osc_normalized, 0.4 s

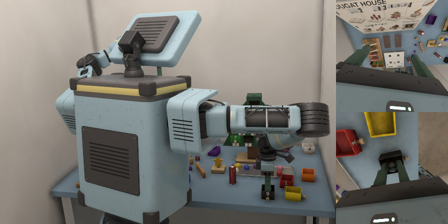R 326 -356 43, 0 0 -100, -95 -30 0, 26. L 480 296 414, 0 0 -100, 0 -100 0, 110. Base. Camera -937 -794 765, 78 55 -28, 55 -83 -8

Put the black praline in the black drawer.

[-0.002, 0.003, -0.100, 0.000, 0.000, 0.000, 0.56, 0.000, 0.000, 0.000, 0.000, 0.000, 0.000, -1.00, 0.000, 0.000, 0.000]
